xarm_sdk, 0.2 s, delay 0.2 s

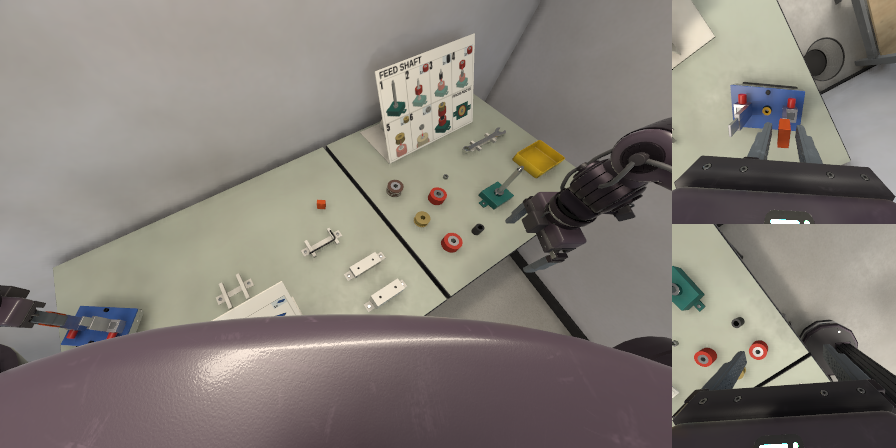R 360 -421 193, 0 0 -100, -100 0 0, 110. L 216 619 134, 1 0 -100, 6 100 0, 33. Base. Camera 119 0 725, 48 -1 -88, -1 -100 0
right.set_servo_cartesian([359.6, -420.7, 193.4, 179.9, 0.0, -90.2])
right.set_gripper_position(850)
left.set_servo_cartesian([216.2, 619.4, 133.6, -180.0, 0.7, 176.5])
left.set_gripper_position(257)
base.move(0.0, 0.0, 0.0)

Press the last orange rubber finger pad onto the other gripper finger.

right.set_servo_cartesian([359.7, -420.6, 193.3, 179.9, 0.0, -90.2])
left.set_servo_cartesian([216.3, 618.8, 140.0, -180.0, 0.7, 176.5])
base.move(-0.1, 0.0, 0.0)
